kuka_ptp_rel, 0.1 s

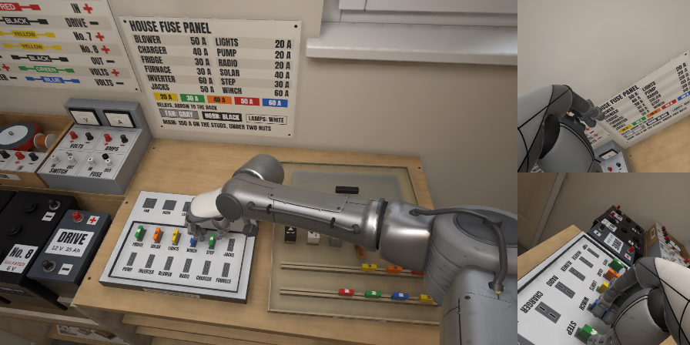R joints 59 42 -76 96 88 -40 -29, 609 -46 75, 0 6 -100, 9 99 6, 20, tips 15 32 134, 25 68 136, 7 68 135, -11 45 64. L joints 98 41 -48 93 69 -105 66, 688 70 619, 0 0 -100, -100 0 0, 104, tips 9 10 133, 25 -112 135, 7 -113 135, -11 -113 131. Torso joints 835. Base. Camera 257 -187 711, 65 4 -76, 2 -100 -3

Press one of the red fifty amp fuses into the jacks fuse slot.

R: PTP_REL {A1 0.24, A2 0.24, A3 0.18, A4 0.39, A5 0.07, A6 -0.25, A7 0.32}
R: GRIP(22.8)
R: SET_ring({ring_x 0.0, ring_y -0.3, ring_z 1.5})
